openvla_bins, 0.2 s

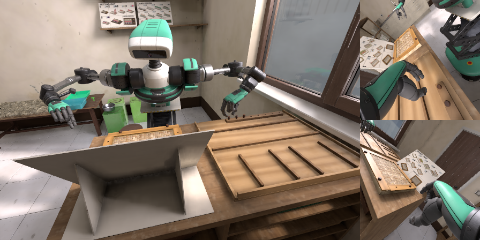R -491 23 740, 40 91 14, 63 -16 -76, 50, tips 15 2 124, 15 91 125, 6 44 74, -9 40 66, -21 40 59. L 258 -34 840, 3 87 49, 97 -14 18, 25, tips 15 -27 124, 24 -67 126, 6 -67 125, -10 -40 66, -21 -39 60. Base. Camera 476, -4 -87 -49

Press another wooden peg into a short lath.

128 128 128 128 128 128 133 128 128 128 128 128 128 128 128 128 128 128 128 128 128 128 160 119 142 127 127 126 64 128 128 128 128 128 128 128 128 128 128 128 128 128 128 128 128 128 128
